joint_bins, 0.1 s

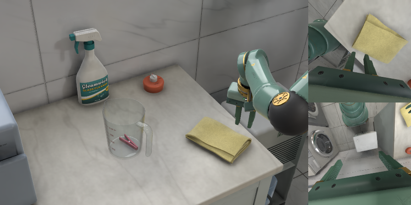R joints 123 12 -99 100 -93 100 -127, 377 6 1206, 0 0 -100, 0 100 0, 110. L joints -30 62 4 126 81 -93 4, 247 391 877, 2 -4 -100, 80 60 -1, 26. Torso joints 409. Camera -478 1116 1750, 67 -39 -63, -49 -87 1

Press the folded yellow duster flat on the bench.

129 128 128 128 128 129 128 255 134 127 121 126 127 126 116 67 127
